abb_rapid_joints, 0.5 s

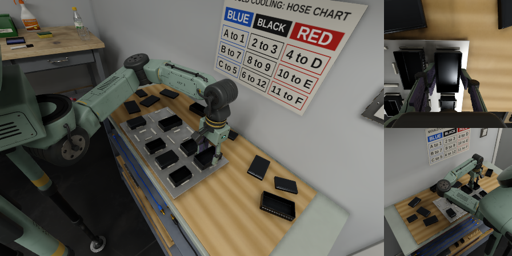R joints -31 101 78 114 -105 -97 -85, 613 -200 912, 0 0 -100, 1 -100 0, 52. Torso joints 612. Base. Camera 280 -469 1392, 51 57 -65, 78 -62 7
MoveAbsJ [-31.1,101.0,77.6,113.6,-104.9,-96.7,-84.9], vmax, fine, tool0;
g_MoveTo 51.7;
Set_torso [612.1];
Set_base [0.0,0.0,0.0];

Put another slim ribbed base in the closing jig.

MoveAbsJ [-31.2,99.9,78.8,114.4,-103.5,-95.9,-85.1], vmax, fine, tool0;
g_MoveTo 43.0;
Set_base [-0.2,0.2,0.0];
